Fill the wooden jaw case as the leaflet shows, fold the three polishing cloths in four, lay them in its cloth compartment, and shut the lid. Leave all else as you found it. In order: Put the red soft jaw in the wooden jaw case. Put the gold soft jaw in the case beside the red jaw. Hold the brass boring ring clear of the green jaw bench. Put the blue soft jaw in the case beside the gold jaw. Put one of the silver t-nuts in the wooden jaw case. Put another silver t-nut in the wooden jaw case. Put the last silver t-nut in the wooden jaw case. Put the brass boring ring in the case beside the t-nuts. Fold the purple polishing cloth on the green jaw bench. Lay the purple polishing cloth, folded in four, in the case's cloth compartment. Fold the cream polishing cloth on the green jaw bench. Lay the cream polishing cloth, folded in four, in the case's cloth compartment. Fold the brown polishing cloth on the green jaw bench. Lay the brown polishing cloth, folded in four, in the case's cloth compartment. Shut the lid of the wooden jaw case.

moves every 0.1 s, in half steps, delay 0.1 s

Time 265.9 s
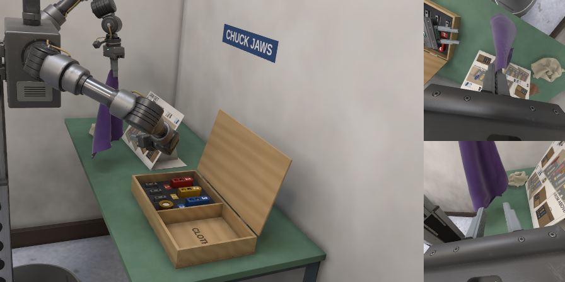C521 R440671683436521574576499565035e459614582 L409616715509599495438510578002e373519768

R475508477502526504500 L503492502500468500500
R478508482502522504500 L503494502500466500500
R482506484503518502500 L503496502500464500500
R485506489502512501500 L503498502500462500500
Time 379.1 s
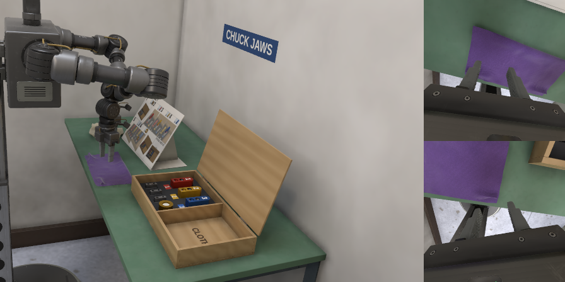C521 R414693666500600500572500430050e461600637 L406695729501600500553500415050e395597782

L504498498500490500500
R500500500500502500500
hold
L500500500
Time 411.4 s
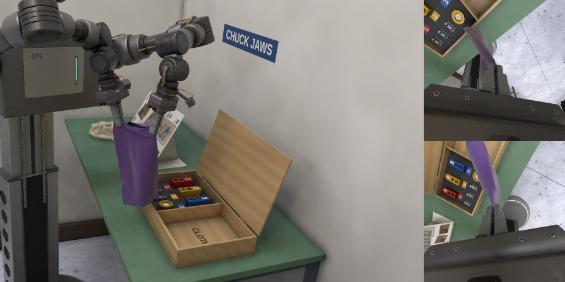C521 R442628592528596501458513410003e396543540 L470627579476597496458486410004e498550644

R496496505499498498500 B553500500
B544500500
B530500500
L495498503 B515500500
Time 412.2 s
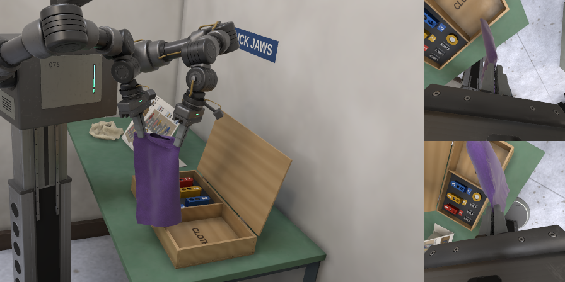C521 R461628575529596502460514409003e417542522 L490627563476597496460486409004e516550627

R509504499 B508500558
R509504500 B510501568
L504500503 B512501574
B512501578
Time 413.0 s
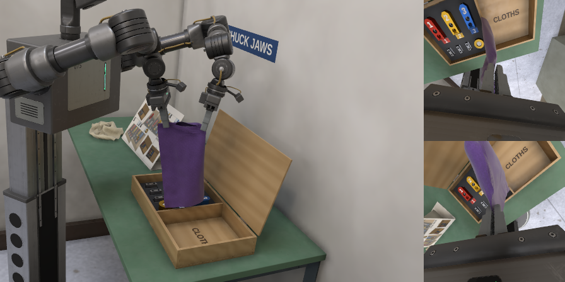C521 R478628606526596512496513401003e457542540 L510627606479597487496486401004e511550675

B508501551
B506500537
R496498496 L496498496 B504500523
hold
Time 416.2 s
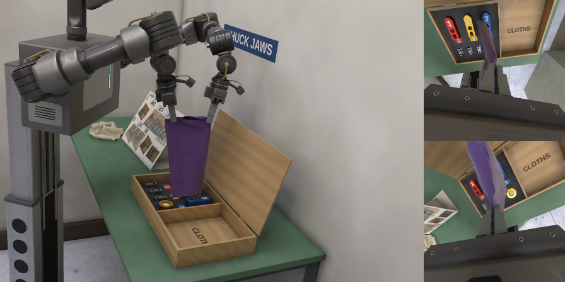C521 R482628621524596516513513402003e472543552 L513627625482597484512486402004e503551694

R508498478498496498500 L506498482498494498500
R509498468498494496500 L510498474498492496500
R511498460498492496500 L511496464496490496500
R513498454498490494500 L513498458496488496500
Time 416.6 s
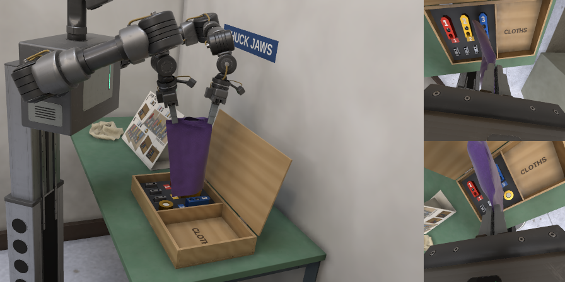C521 R484627617525595516516512402003e472542549 L515627622484597482515485402004e503551692

R517496450496488494500 L515496454496486496500
R517496448496488494500 L517498454496486494500
R517496450496490496500 L517496454496486494500
R515498450496490496500 L517498456496486494500
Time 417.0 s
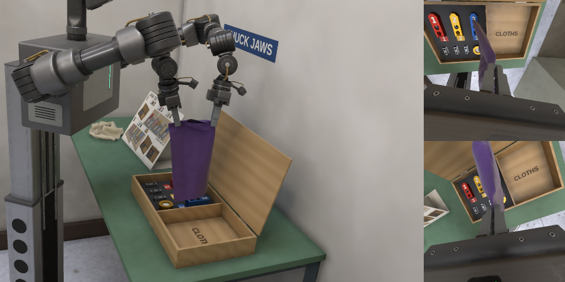C521 R487627608528595516523510403003e471542540 L518627613488597479523482404004e505551687

R515498450496490494500 L515496454496486494500
R517498450496490494500 L517496454496486494500
R517496450496490494500 L515496454496486494500
R517496450496490494500 L517496454496486494500
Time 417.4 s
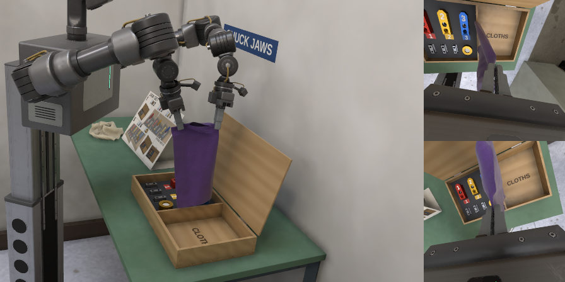C521 R490627598530594515529506405003e470542531 L521626605494597476531479407004e505552681

R515496450496490494500 L515498456496488494500
R515496450496488494500 L517498456496488494500
R515496452496488494500 L515498458496490494500
R517498452498490494500e481500450 L515498460496490494500
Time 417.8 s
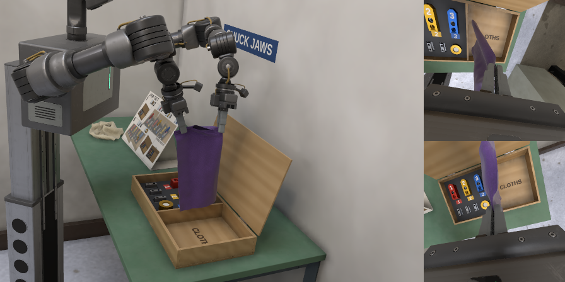C521 R493626589532593515536503407003e468543522 L524626597499596473537475411004e506553675

R517498452498492496500e481500454 L515500462
R517498452496494496500 L515502464498496496500
R515498456496494496500 L515502464498498496500
R515502458498496494500 L515504464498498496500
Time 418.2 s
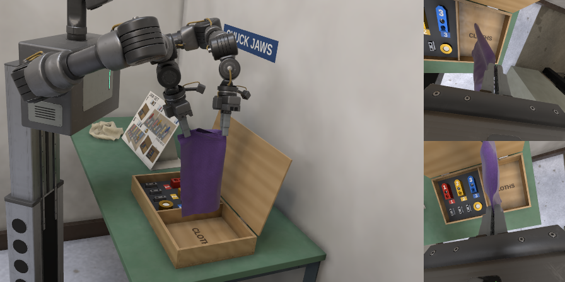C521 R497626580534593515541500409003e465543513 L527626589502596471540473412004e506553669

R515504460498498496500 L515504466498498496500
R517504462498500496500 L515504466
R517502462498500496500 L515502466496500496500
R517502462498500494500 L515502466
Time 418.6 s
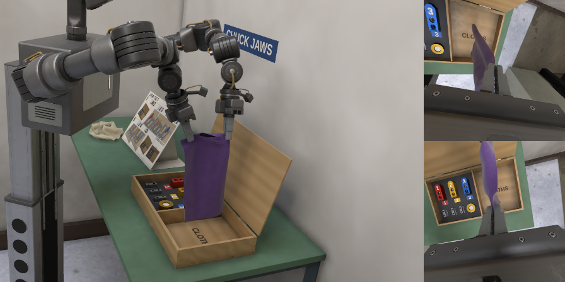C521 R500626573536592514542498409003e463545506 L529627583504595470540471413004e506554662

R515502462 L515504466496500496500
R515504462496500496500 L515504466
R515504462496500496500 L513506470498498496500
R515506464 L512508474498498496500
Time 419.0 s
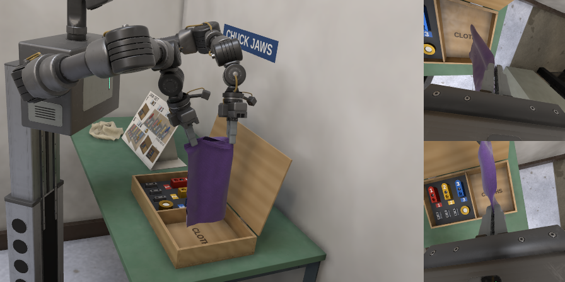C521 R503627564539591513542494410003e460548500 L533627576506595468540469414004e505556655

R513510468498500496500 L510514480
R512514474498500496500 L508518484498500498500
R508520482498500496500 L506524488498500498500e500508488
R504524488 L504526492e502510494
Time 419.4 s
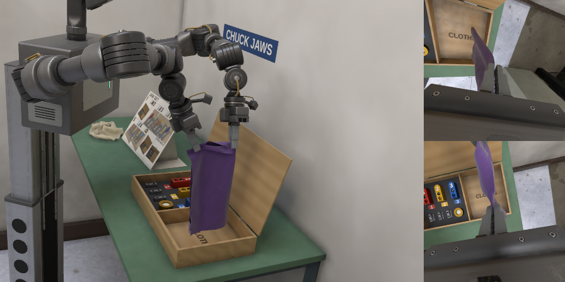C521 R505629560541590512542493410003e459550496 L534630572508594467540467414004e505557652

R502528492500500498500 L502526494
R502528494500500498500 L502524496500498498500
R502526494500500496500 L504522496500498496500
R502522496 L502518496
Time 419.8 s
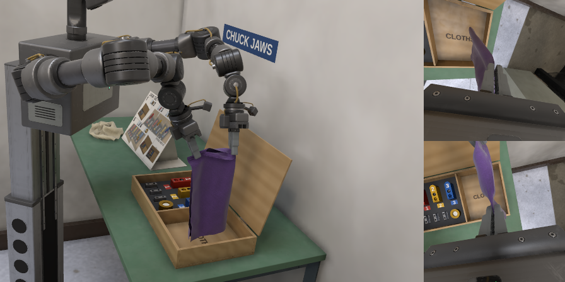C521 R506634558542590511542492410003e459554495 L535635571509594467540466415004e505560651

R500518496 L502514498
R500510498 L500508498
L500504500
R500502500
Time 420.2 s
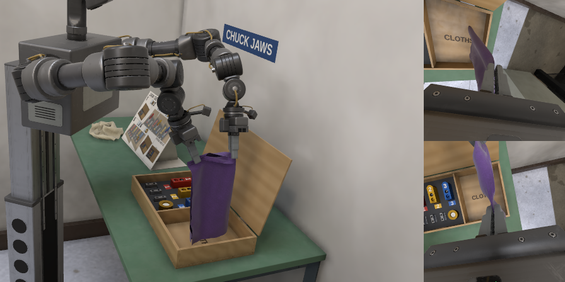C521 R506637557543589511542491410003e460557494 L535637571510594467540466415004e505561650

hold
hold
L500500500
hold
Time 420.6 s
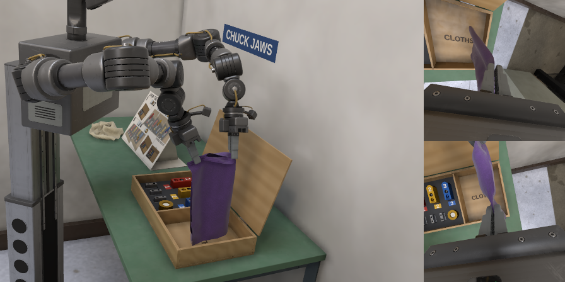C521 R506637557543589511542491410003e460557494 L535637571510594467540466415004e505562650

hold
R498498502
hold
hold
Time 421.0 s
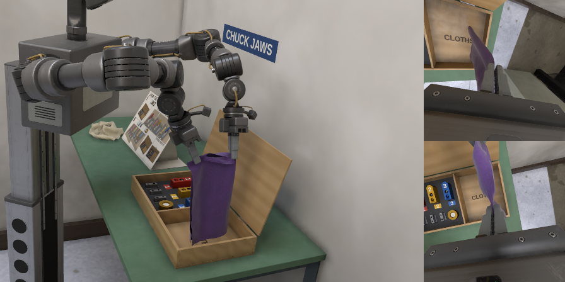C521 R506637557543589511542491410003e460557494 L535638571510594467540466415004e505562650

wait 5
R500500498 L502500498
R502502494498500500500 L502502494
R504504488 L504504488498500500500
R506506482 L506506484
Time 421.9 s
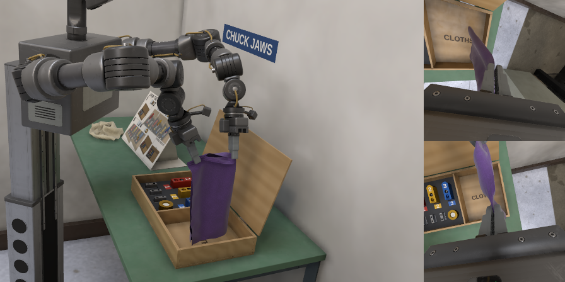C521 R506637557543590511542491410003e460557494 L535638570510594467540466415004e505562650

R508508478498500498500 L510508480498500498500
R510510474 L510510476498500498500
R510510474498500498500 L510512474498500498500
R510510474498500500500 L510512474498500498500
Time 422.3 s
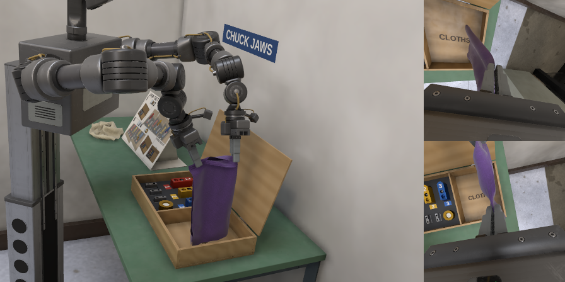C521 R508639553544589510542490410003e458559491 L537639566510593466539464415004e505564645

R510512476e492504488 L510512476498500498500
R508514480498498498500 L508512480
R504514488 L504514488498500500500
R500516496 L500518496
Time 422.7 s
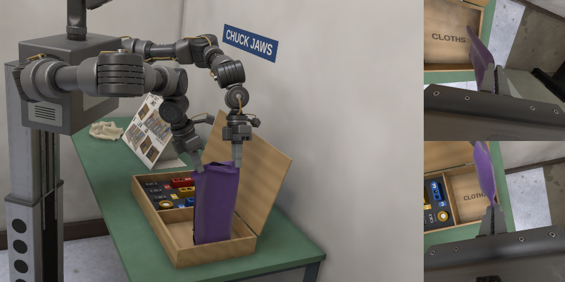C521 R510641549544589509542489410003e457560489 L538641562511593465539463415004e504566642

R496518504500500502500 L498520506
R494522512 L496520512502500500500
R494522516502500502500 L494522516
R492524518 L492524518502500502500
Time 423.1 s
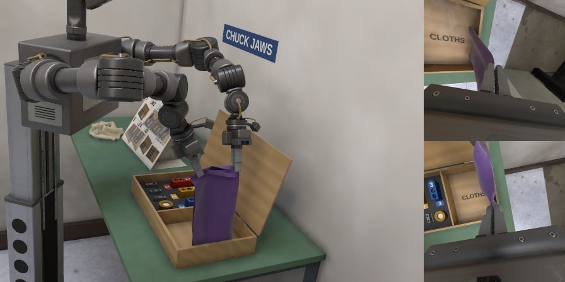C521 R509645549543590509542489410003e459563489 L538645562510593465539464415004e504569642

R490524520 L490526522502500502500
R488526524502500500500 L488524524504500502500
R488526526502500500500 L488526526504500502500
R486526526504500502500 L489526528504500502500
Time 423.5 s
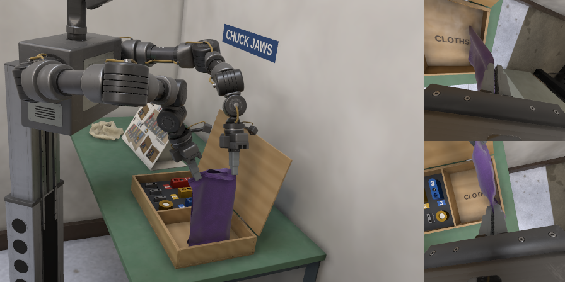C521 R508649552543590510542490410003e461566491 L536649566509594466539465415004e506570645

R486526526 L489526528504500502500
R486526526504500502500 L487528528506500502500
R487528528 L487528528
R487528530504500502500 L489530530506500502500
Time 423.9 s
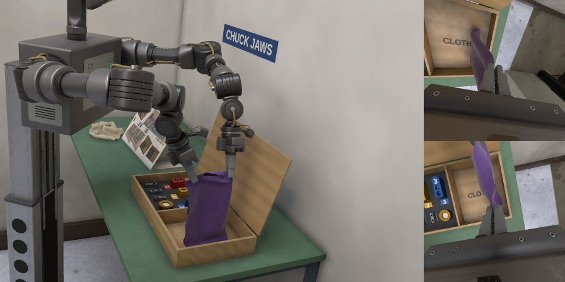C521 R506654557542590512542492410003e463570494 L534654571508595469540468414004e507573649

R485530532504500502500 L489528530
R487530532504500502500 L487530532506500502500
R485530532504500502500 L485530532
R485530532506500502500 L485532534506498502500
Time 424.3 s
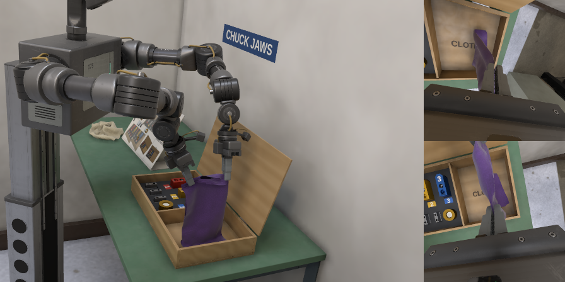C521 R503660563541590514542495410003e467574497 L532660576507596471540471413004e509575652

R485530532506500502500 L487532532506498502500
R485530532504500502500 L487530532506500502500
R485530532504500502500 L487530532506500500500
R485532534506500502500e514524522 L485532534506500500500e504508518
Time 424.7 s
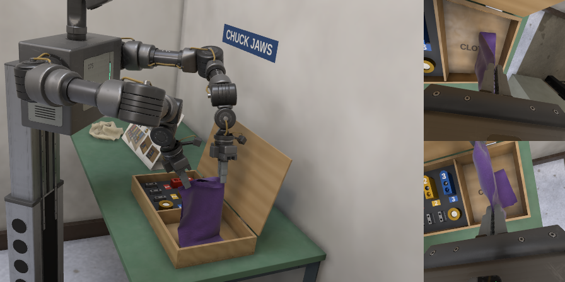C521 R501666569540590517542498409003e469579500 L529666582506597475541475412004e510578656

R485530534506500502500e512524520 L487532534506500502500
R485530532504500502500 L487530532504500502500
R485528532504500502500 L485528532504500502500
R485528530504500502500 L485528532504500500500
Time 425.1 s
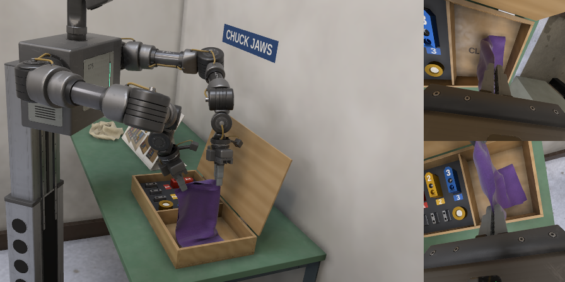C521 R498671575539590520542502409003e472584505 L527672588505597478541478411004e510580659

R485526530504498502500 L487526532504500500500
R485526530504498500500 L487526530504500500500
R485526530504500500500 L487526530504500502500
R485526530 L487526530
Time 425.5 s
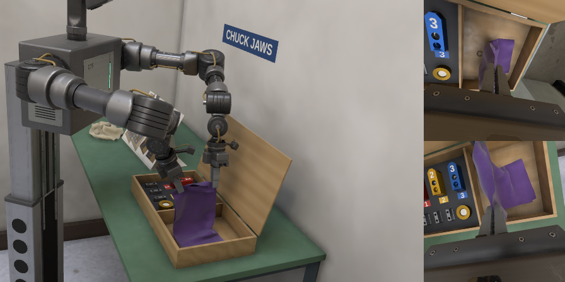C521 R495677581538590522543504410003e473590508 L524677594505598481541480411004e511583663

R485524528504500502500 L487524530504500500500
R485524530 L487526530504500500500
R485524530504500500500 L487526530504498500500
R485526530504500500500 L485526530504498502500
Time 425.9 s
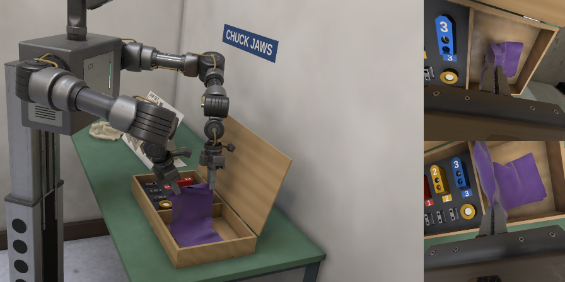C521 R493681587537589524542507410003e475595512 L521681600505598483541482410004e511585666

R485526528 L487524530
R485524528 L487524530504500500500
R486522526502500500500 L489522528
R488518524504500500500 L488520524504500500500
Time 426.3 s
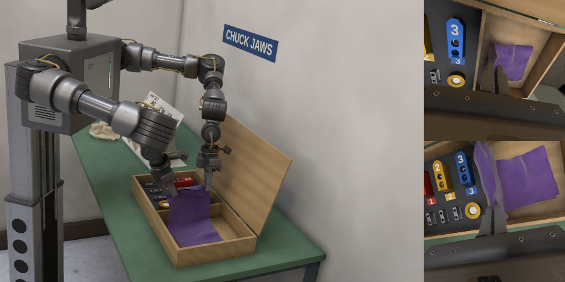C521 R490686592538589526542508410003e476600517 L519686605504599485542484410004e512588670

R490514516 L492514518
R494508510 L494510510
R496504504
hold
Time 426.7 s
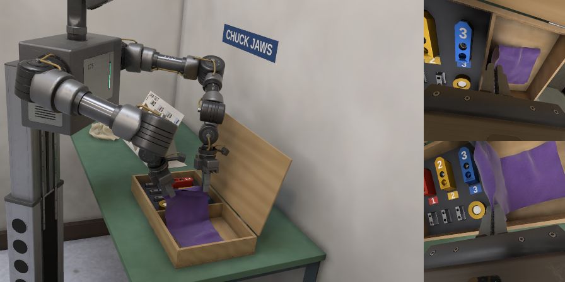C521 R488689596538589527542510410003e476604519 L517689609504599486542486410004e512590672

L500500502
hold
hold
hold
R502500496 L504500496
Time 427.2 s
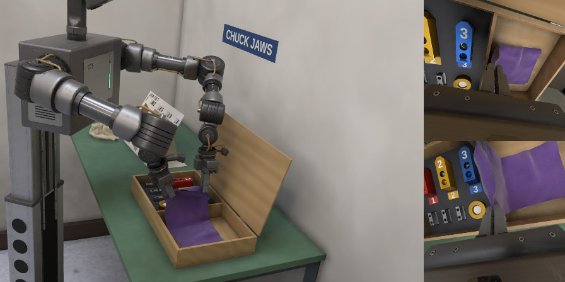C521 R488689596538589527542510410003e476604520 L517689609504599486542486410004e512590672

R504500492 L506500492500500498500
R510502484 L510502486
R512502476498500500500 L512502480500500496500
R517504468 L515504472500500494500e497500470
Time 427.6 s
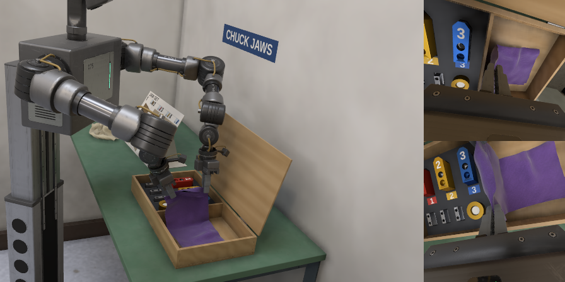C521 R489690594538589527542510410003e475604518 L518690608505599486542486410004e512590671

R519504466498500500500 L517504466500498494500e497498462
R521506462498500500500 L521506466500498494500
R519506464 L521508464500498494500
R521506464498500498500e489490472 L521508466500500492500
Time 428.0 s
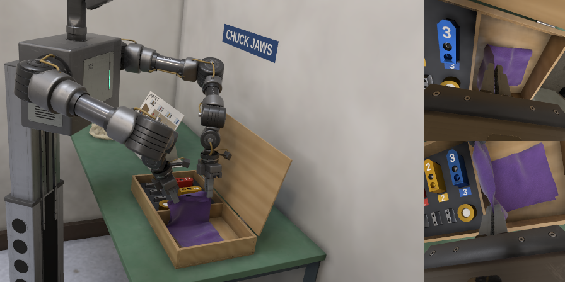C521 R493691588537589526542508410003e473604512 L521691602508599486542484411004e511590665

R519510464496500498500e490494476 L519512466498500492500
R519512464496500498500 L519514468498500492500
R517514466496500498500 L519516470498498494500
R519516466 L519516470498498494500
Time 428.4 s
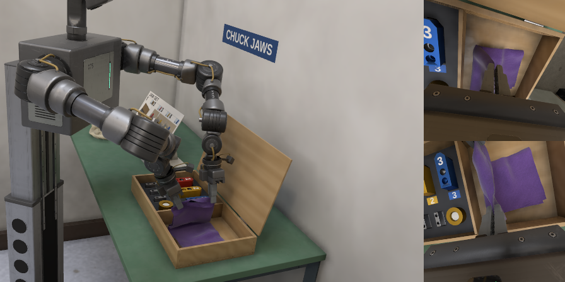C521 R497693581538589524542506410003e471603507 L525693595512598485541481411004e510592659

R519518466496500498500 L519518470498498494500
R519518468496500498500 L519520470498500494500
R517518468496500498500 L517520472498500494500
R517520470496500498500 L518520474498500494500
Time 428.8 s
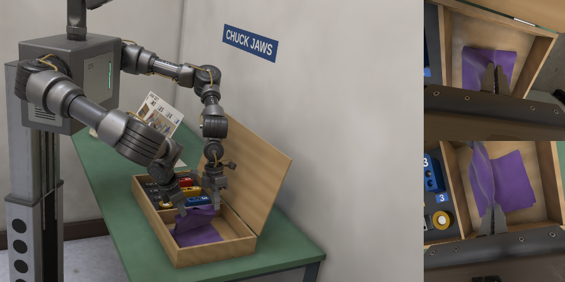C521 R501696575539589522542503409003e469605504 L529696590515598484541479411004e509596653

R515522472 L516522476498498494500
R514524474498500498500 L514524478
R514526474498500498500 L514526480498498496500
R514526476 L514526480498500494500
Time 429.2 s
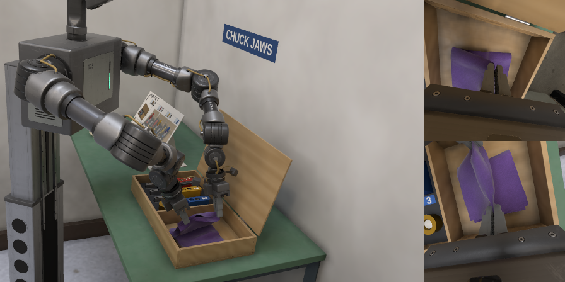C521 R504700570540589520542501409003e467607501 L531701585518597483541477412004e507600648

R512526478496500498500 L512528482
R510526480 L512526484500500494500
R510526480 L510526484500498496500
R510526482498500500500 L510524486
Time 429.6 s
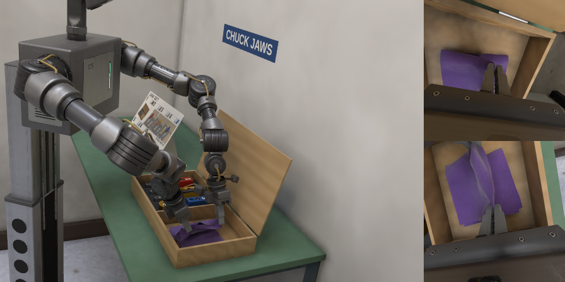C521 R506705566541589518542499409003e465610500 L533706581521596482540475412004e505604644

R508526484 L510524488498498496500
R506526488498500498500 L506524490
R504524492498500498500 L506522492
R502520494 L506520494500500498500
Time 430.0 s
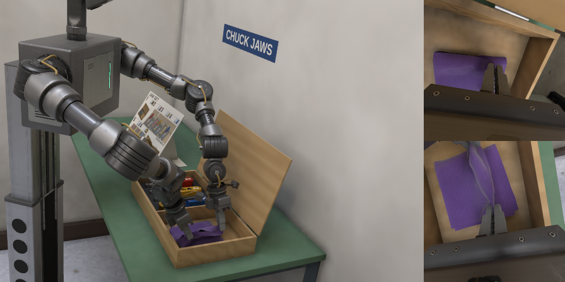C521 R508710563541589518542498409003e464613499 L535710579523596481541473413004e502608641

R502518494498500500500 L504518496500500498500
R502514494 L502512496
R502510496 L502508498
L502504500500500498500
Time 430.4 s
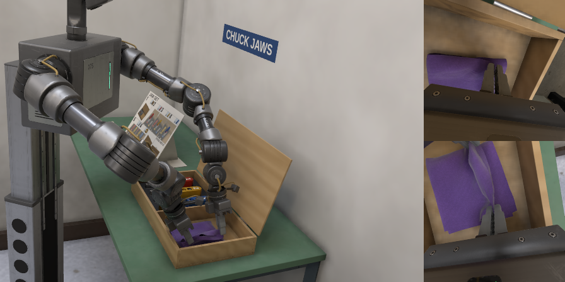C521 R509714562542589517542497409003e463615500 L536713578523595481540473413004e501611639

hold
L500500500
hold
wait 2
L500500500502498500500
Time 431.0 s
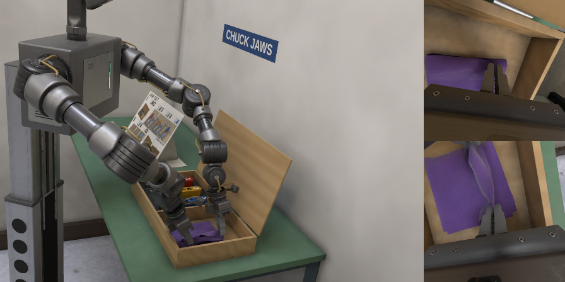C521 R509714562542589517542497409003e463615500 L536714578524595481540473413004e500612638

R498498498502500500500
R500498498 L502498498504500502500
R500498496504500500500 L502498498506500502500
R500498498504500502500 L502498496508500502500
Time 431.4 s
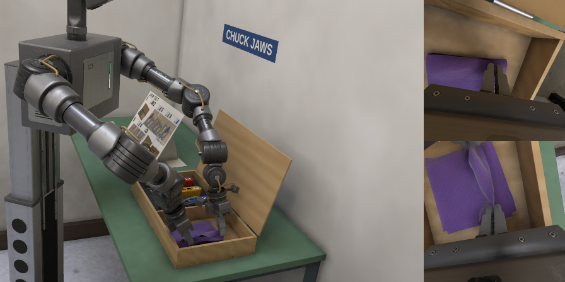C521 R509714561542589517542498409003e463615499 L536714578523596483541474412004e500612637

R500496496504500502500 L502500498508498502500
R500496496504500502500 L502498498508500502500
R500496496506500502500 L502498498508500502500
R500498496506500502500 L502498498508500502500
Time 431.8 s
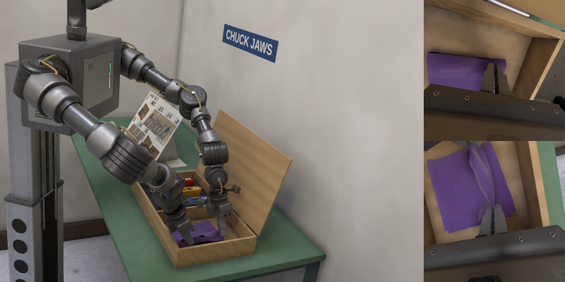C521 R509713561541589520542501409003e462615498 L536713577522597488541479411004e497612632

R500498496506500502500 L502500496508498502500
R500498496506500502500 L502500498508498502500
R502496496504500502500 L502498498508500502500
R500496496504500502500 L502498498508500502500
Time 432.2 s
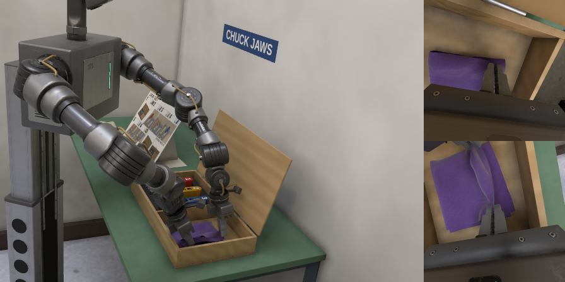C521 R509713560540589524542505409003e461615496 L536713576520598492542484411004e494613627

R500498496504500502500 L502498498508500502500
R500498496
L502500500504500500500
L502498500
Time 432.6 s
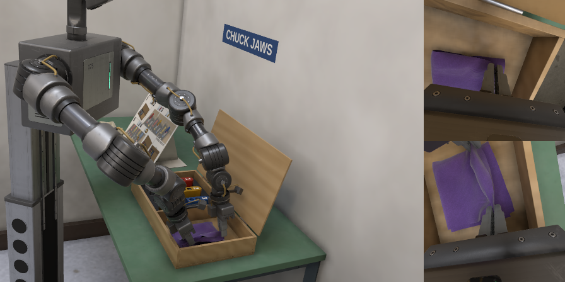C521 R509713560539589526542508410003e460615495 L536713576519598496542488410004e489615620

L502500500502500500500
hold
hold
hold
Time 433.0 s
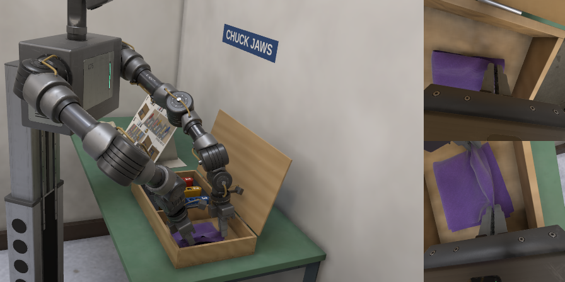C521 R509713560539589525542508410003e460614495 L537713576518598497542489410004e487615618

hold
hold
R498500500502500500540 L500500502500500500540
R498500500502500500540 L500500502500500500540
R498500500500500500539 L500500500500500500540
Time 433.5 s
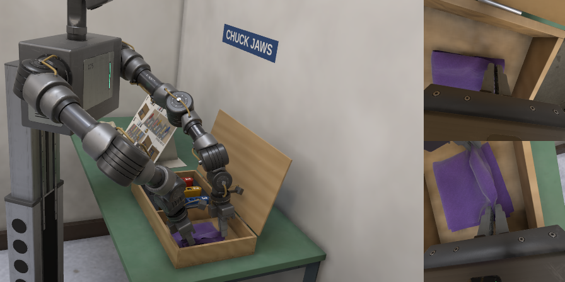C521 R509713559539589526542508410013e460614495 L537713576518598497542489410004e487615618

Re506492504 L498500498500500500535
hold
R502498500
hold
